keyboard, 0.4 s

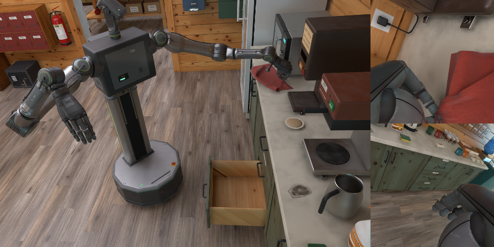R -489 700 874, 0 100 0, 63 0 -78, 114, tips 18 -13 147, 25 124 148, 5 125 149, -15 125 145, -33 123 122. L 588 1022 1686, 11 90 41, -94 -4 34, 0, tips 18 -46 146, 20 -63 147, 8 -54 75, -12 -51 67, -26 -49 61. Camera 1947, -6 63 78, 100 10 0

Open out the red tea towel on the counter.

L> a3 r14 s3 thumb -1 7 3 index -1 -6 3
